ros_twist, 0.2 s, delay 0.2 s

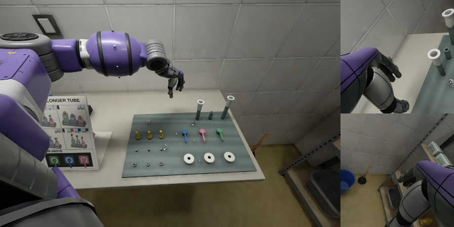R 439 -400 408, 0 0 -100, 100 0 0, 96, tips 15 -12 123, 21 106 124, 4 106 125, -13 107 122. L 543 328 190, 1 1 -100, -100 -5 -1, 47, tips 15 -16 124, 23 -78 125, 6 -78 125, -10 -40 66. Base. Head 37 46. Camera 135 49 553, 56 42 -72, 60 -80 0

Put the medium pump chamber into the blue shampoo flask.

right_twist: {linear: {x: 0.000, y: 0.000, z: 0.000}, angular: {x: 0.00, y: 0.00, z: 0.00}}
right_gripper: {position: 0.096}
right_thumb: {thumb_x: 0.000, thumb_y: 0.000, thumb_z: 0.000}
right_index: {index_x: 0.000, index_y: 0.000, index_z: 0.000}
right_middle: {middle_x: 0.000, middle_y: 0.000, middle_z: 0.000}
right_ring: {ring_x: 0.000, ring_y: 0.000, ring_z: 0.000}
left_twist: {linear: {x: 0.124, y: -0.177, z: 0.012}, angular: {x: -0.02, y: 0.00, z: -0.30}}
left_gripper: {position: 0.047}
left_thumb: {thumb_x: 0.000, thumb_y: 0.000, thumb_z: 0.000}
left_index: {index_x: 0.000, index_y: 0.000, index_z: 0.000}
left_middle: {middle_x: 0.000, middle_y: 0.000, middle_z: 0.000}
left_ring: {ring_x: 0.000, ring_y: 0.000, ring_z: 0.000}
cmd_vel: {linear: {x: 0.000, y: 0.000}, angular: {z: 0.00}}
head: {pan: 0.00, tilt: 0.00}
